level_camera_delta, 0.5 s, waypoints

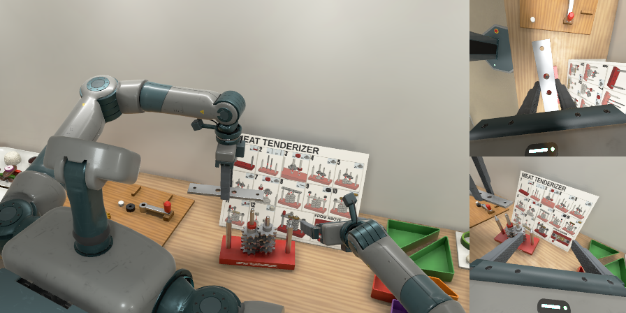R 270 941 1074, -14 55 83, 99 0 17, 128. L 0 932 1194, -1 100 -1, 12 1 99, 39. Base. Camera 1169, 1 57 82, 100 -2 0

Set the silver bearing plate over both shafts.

R500500500 L589508485501497500490 B500500500
